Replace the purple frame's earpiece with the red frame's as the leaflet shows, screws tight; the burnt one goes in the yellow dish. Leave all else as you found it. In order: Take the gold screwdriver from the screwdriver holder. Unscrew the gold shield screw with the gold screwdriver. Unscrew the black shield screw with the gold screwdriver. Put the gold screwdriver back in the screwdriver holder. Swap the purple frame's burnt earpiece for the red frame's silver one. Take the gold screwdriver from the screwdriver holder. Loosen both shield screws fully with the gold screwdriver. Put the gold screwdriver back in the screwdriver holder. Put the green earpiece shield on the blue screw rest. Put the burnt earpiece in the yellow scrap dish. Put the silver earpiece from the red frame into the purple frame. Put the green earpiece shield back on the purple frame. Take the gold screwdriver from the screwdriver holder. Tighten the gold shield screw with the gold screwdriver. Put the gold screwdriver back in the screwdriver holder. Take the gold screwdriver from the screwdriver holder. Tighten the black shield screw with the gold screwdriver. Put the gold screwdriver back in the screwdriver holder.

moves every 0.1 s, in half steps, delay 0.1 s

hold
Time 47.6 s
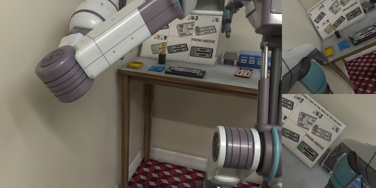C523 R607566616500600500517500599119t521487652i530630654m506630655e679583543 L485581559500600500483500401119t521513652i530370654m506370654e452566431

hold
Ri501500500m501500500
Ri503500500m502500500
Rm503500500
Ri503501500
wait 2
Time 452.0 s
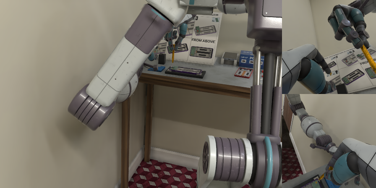C523 R541583598494600494404492474000t522550653i525567654m509556579e668515565 L521594622545536582504591458013t522465654i523418655m509446592e464602460

R501498498500536503500
R500498500500526503500
R500502500500510503500
R500502500502498501500
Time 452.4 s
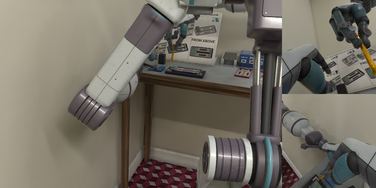C523 R541582598491600496400491498000t522549653i525566654m509556579e674508563 L521594622545536582504591458013t522465654i523418655m509446592e464602460

R500506500500492500500
R499504502500490500500
R500504503500490500500
R500500503500492500500
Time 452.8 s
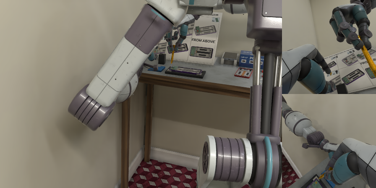C523 R541583598491600495401491492000t522549653i525566654m509556579e674510564 L521594622545536582504591458013t522465654i523418655m509446592e464602460

hold
R498500499500498500500
Rt502510497
hold
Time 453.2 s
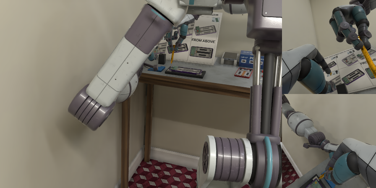C523 R541583598491599495401491489000t522549653i525566654m509556579e673512564 L521594622545536582504591458013t522465654i523418655m509446592e464602460

Rt502509497i501491497
R500500500501498498500
R500500500501496496500t502508497i501492497
R500500500500494493500t502507498i501493497
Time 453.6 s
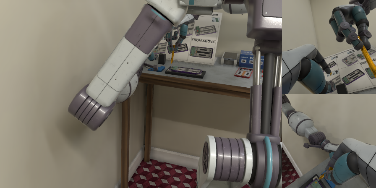C523 R541583598492600495401492488000t522549653i525567654m509556579e673511564 L521594622545536582504591458013t522465654i523418655m509446592e464602460

R498500499502494494500
R498500499502494494500
R500500500502496494500i501494498
R500500500501498496500
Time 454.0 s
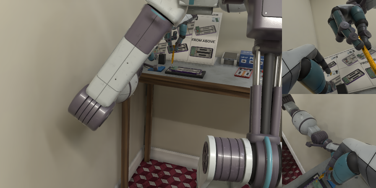C523 R541583598497600496401496483000t522548653i525567654m509556579e670510565 L521594622545536582504591458013t522465654i523418655m509446592e464602460

R500500500
hold
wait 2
R500500500500498500500
R500502500500496500500
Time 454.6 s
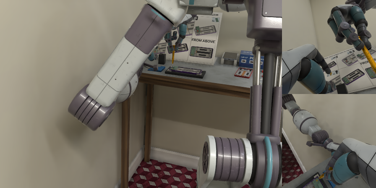C523 R541584598498600496402498483000t522549653i525567654m509556579e669509565 L521594622545536582504591458013t522465654i523418655m509446592e464602460

R499502502500494500500
R499502502
R500502500500496500500
R501504498500496500500
